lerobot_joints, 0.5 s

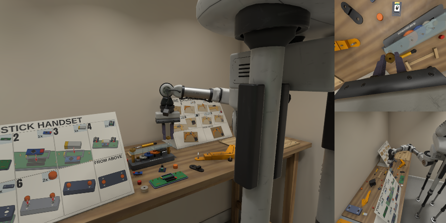R joints 53 93 -80 115 -83 98 -98, 676 37 110, 0 0 -100, 32 95 0, 25. Torso joints 618. Base. Camera -88 438 379, 87 -46 -17, -47 -88 -3
{"j1.pos": 52.9, "j2.pos": 92.7, "j3.pos": -80.2, "j4.pos": 115.3, "j5.pos": -83.1, "j6.pos": 97.6, "j7.pos": -98.4, "grip.pos": 22, "t1.pos": 618.1, "forward.pos": 0.0, "left.pos": 0.0, "turn_left.pos": 0.0}

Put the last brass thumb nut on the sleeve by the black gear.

{"j1.pos": 52.9, "j2.pos": 92.2, "j3.pos": -80.7, "j4.pos": 115.4, "j5.pos": -83.7, "j6.pos": 97.4, "j7.pos": -102.0, "grip.pos": 0, "t1.pos": 618.1, "forward.pos": 0.0, "left.pos": 0.0, "turn_left.pos": 0.0}
